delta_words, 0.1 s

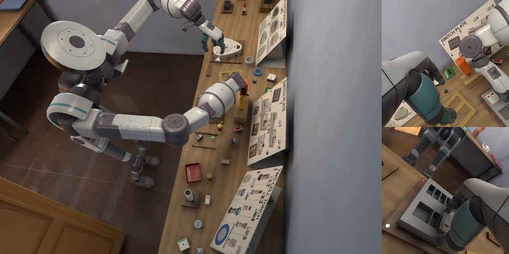R -8 1267 919, 3 99 14, -98 0 22, 35, tips 21 19 153, 21 96 154, 9 54 87. L 2 989 1068, 0 100 0, -94 0 33, 41, tips 21 -16 153, 21 -100 154, 9 -54 93. Base. Camera 1335, -11 85 51, 99 13 0

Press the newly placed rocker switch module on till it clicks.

R left 1 up 19 tipaway 0 open 1t500501500i500503501m500500505 L right 0 open 1t500500500i500499500m500500500 B500500500
